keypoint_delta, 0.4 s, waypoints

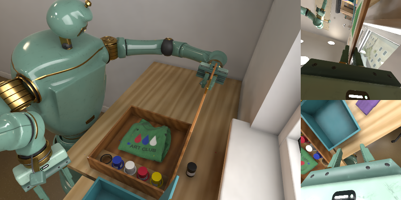R -242 509 238, 17 97 -17, -70 0 -71, 55. L 211 376 555, -41 0 -91, 91 11 -41, 13. Base. Camera 672, 1 63 78, 100 -1 0

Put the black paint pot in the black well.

R500500500 L473498513495497502503505499 B500500500
